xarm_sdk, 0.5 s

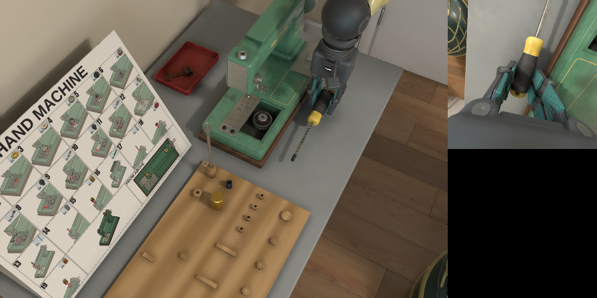R 721 -119 45, -1 0 -100, 98 -18 0, 32. Base. Camera 727 606 840, 17 -54 -82, -96 -29 -1
arm.set_servo_cartesian([720.6, -119.3, 44.7, -179.7, 0.1, 79.4])
arm.set_gripper_position(245)
base.move(0.0, 0.0, 0.0)

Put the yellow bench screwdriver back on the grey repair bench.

arm.set_servo_cartesian([721.5, -120.0, 20.7, -179.9, 0.1, 80.9])
arm.set_gripper_position(383)
base.move(0.1, 0.0, 0.0)
